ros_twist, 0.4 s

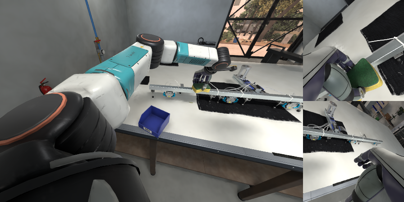R 623 9 346, 0 0 -100, 100 0 0, 93, tips 15 -10 122, 21 103 119, 4 105 123, -13 105 119, -28 101 98. L 664 388 176, -1 0 -100, -56 -83 0, 40, tips 16 -17 122, 21 -71 123, 4 -72 122, -12 -69 120, -28 -68 107. Camera 97 73 500, 41 67 -62, 85 -53 0

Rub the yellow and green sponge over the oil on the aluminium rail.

right_twist: {linear: {x: 0.000, y: 0.000, z: 0.000}, angular: {x: 0.00, y: 0.00, z: 0.00}}
right_gripper: {position: 0.093}
right_thumb: {thumb_x: 0.000, thumb_y: 0.000, thumb_z: 0.000}
right_index: {index_x: 0.000, index_y: 0.000, index_z: 0.000}
right_middle: {middle_x: 0.000, middle_y: 0.000, middle_z: 0.000}
right_ring: {ring_x: 0.000, ring_y: 0.000, ring_z: 0.000}
right_little: {little_x: 0.000, little_y: 0.000, little_z: 0.000}
left_twist: {linear: {x: 0.057, y: 0.081, z: -0.024}, angular: {x: 0.01, y: -0.01, z: -0.22}}
left_gripper: {position: 0.027}
left_thumb: {thumb_x: -0.002, thumb_y: 0.010, thumb_z: 0.002}
left_index: {index_x: -0.002, index_y: -0.007, index_z: 0.002}
left_middle: {middle_x: 0.000, middle_y: -0.002, middle_z: 0.001}
left_ring: {ring_x: 0.001, ring_y: 0.004, ring_z: 0.001}
left_little: {little_x: 0.000, little_y: 0.000, little_z: 0.000}
